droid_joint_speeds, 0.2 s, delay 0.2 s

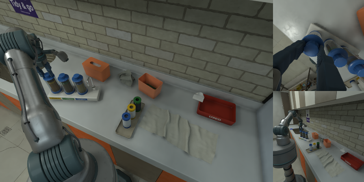R joints -62 56 64 -1 61 -159, 366 621 211, 0 -2 -100, 65 -76 1, 40. Torso joints 391. Base. Camera 49 -263 901, 56 33 -76, 53 -85 1

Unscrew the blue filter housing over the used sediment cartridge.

[0.01, -0.02, 0.02, 0.02, -0.01, -0.10, 0.66, 0.000, 0.000, 0.000, 0.00]
